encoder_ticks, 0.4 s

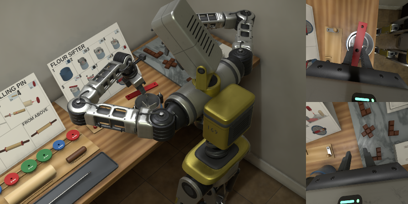R joints 84 60 -80 116 -107 86 59, 465 -251 191, 34 -3 -94, -8 -100 0, 36. L joints 92 35 -87 112 -80 75 -24, 373 30 197, -6 -32 -94, -98 20 0, 23. Torso joints 476. Base. Camera -673 900 1475, 53 -47 -71, -71 -71 -6
3009,2731,1139,3364,825,3025,2725,36,3092,2441,1056,3327,1143,2904,1770,23,476,0,0,2048

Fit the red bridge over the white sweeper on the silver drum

3009,2730,1139,3365,825,3025,2725,36,3085,2430,1050,3367,1122,2890,1815,0,476,0,0,2048
